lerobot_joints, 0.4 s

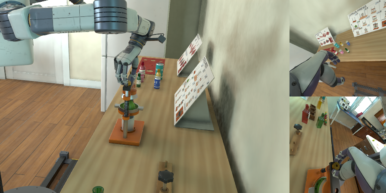R joints 104 46 -112 98 112 -112 -157, 447 -295 275, 0 0 -100, -89 -45 0, 25, tips 15 26 124, 24 65 126, 6 67 125, -10 40 66, -21 39 59. L joints 100 81 -82 127 75 -78 47, 471 328 383, 0 0 -100, -100 0 0, 52, tips 15 -13 124, 24 -80 125, 7 -80 125, -10 -40 66, -21 -39 60. Torso joints 765. Base. Camera 35 -1243 636, 43 82 -38, 90 -44 7
{"right_j1.pos": 103.9, "right_j2.pos": 46.1, "right_j3.pos": -111.9, "right_j4.pos": 97.9, "right_j5.pos": 112.2, "right_j6.pos": -111.7, "right_j7.pos": -156.7, "right_grip.pos": 26, "right_thumb_x.pos": 15.3, "right_thumb_y.pos": 25.8, "right_thumb_z.pos": 124.4, "right_index_x.pos": 23.7, "right_index_y.pos": 64.9, "right_index_z.pos": 125.9, "right_middle_x.pos": 5.8, "right_middle_y.pos": 66.8, "right_middle_z.pos": 125.2, "right_ring_x.pos": -9.7, "right_ring_y.pos": 40.3, "right_ring_z.pos": 65.7, "right_little_x.pos": -21.0, "right_little_y.pos": 39.2, "right_little_z.pos": 59.2, "left_j1.pos": 99.9, "left_j2.pos": 81.1, "left_j3.pos": -82.0, "left_j4.pos": 127.0, "left_j5.pos": 74.9, "left_j6.pos": -77.5, "left_j7.pos": 47.0, "left_grip.pos": 54, "left_thumb_x.pos": 14.7, "left_thumb_y.pos": -12.8, "left_thumb_z.pos": 124.4, "left_index_x.pos": 23.8, "left_index_y.pos": -80.0, "left_index_z.pos": 125.4, "left_middle_x.pos": 6.6, "left_middle_y.pos": -80.1, "left_middle_z.pos": 125.3, "left_ring_x.pos": -9.7, "left_ring_y.pos": -40.2, "left_ring_z.pos": 65.7, "left_little_x.pos": -21.0, "left_little_y.pos": -38.6, "left_little_z.pos": 59.9, "t1.pos": 764.8, "forward.pos": 0.0, "left.pos": 0.0, "turn_left.pos": 0.0}

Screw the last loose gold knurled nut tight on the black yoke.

{"right_j1.pos": 102.9, "right_j2.pos": 47.6, "right_j3.pos": -111.0, "right_j4.pos": 94.6, "right_j5.pos": 117.7, "right_j6.pos": -109.8, "right_j7.pos": -146.5, "right_grip.pos": 21, "right_thumb_x.pos": 15.5, "right_thumb_y.pos": 28.8, "right_thumb_z.pos": 124.1, "right_index_x.pos": 23.5, "right_index_y.pos": 60.7, "right_index_z.pos": 124.9, "right_middle_x.pos": 5.8, "right_middle_y.pos": 62.0, "right_middle_z.pos": 124.8, "right_ring_x.pos": -9.8, "right_ring_y.pos": 40.3, "right_ring_z.pos": 65.4, "right_little_x.pos": -21.2, "right_little_y.pos": 39.3, "right_little_z.pos": 59.1, "left_j1.pos": 99.9, "left_j2.pos": 81.0, "left_j3.pos": -82.0, "left_j4.pos": 126.9, "left_j5.pos": 74.9, "left_j6.pos": -77.5, "left_j7.pos": 47.0, "left_grip.pos": 55, "left_thumb_x.pos": 14.7, "left_thumb_y.pos": -12.9, "left_thumb_z.pos": 124.4, "left_index_x.pos": 24.3, "left_index_y.pos": -79.9, "left_index_z.pos": 125.4, "left_middle_x.pos": 6.5, "left_middle_y.pos": -80.2, "left_middle_z.pos": 125.2, "left_ring_x.pos": -9.8, "left_ring_y.pos": -40.1, "left_ring_z.pos": 65.5, "left_little_x.pos": -20.7, "left_little_y.pos": -38.6, "left_little_z.pos": 60.0, "t1.pos": 764.8, "forward.pos": 0.0, "left.pos": 0.1, "turn_left.pos": 0.0}
